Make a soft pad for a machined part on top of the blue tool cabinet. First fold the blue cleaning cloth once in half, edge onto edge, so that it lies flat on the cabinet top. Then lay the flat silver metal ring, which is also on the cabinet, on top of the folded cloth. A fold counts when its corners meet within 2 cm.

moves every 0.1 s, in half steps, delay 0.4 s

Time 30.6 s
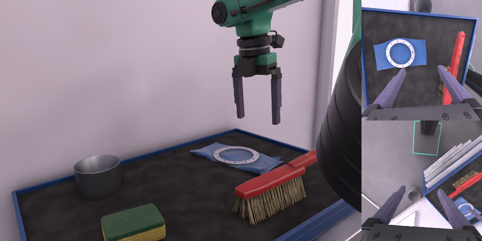C516 R605515352500600500402500521080e657470301 L542548409508599507568500427080e559481333

hold
hold
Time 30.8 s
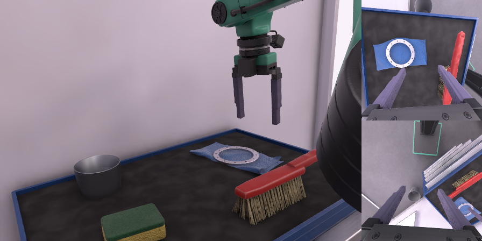C516 R605515352500600500402500521080e657470301 L542548409508599507568500427080e559481333

done
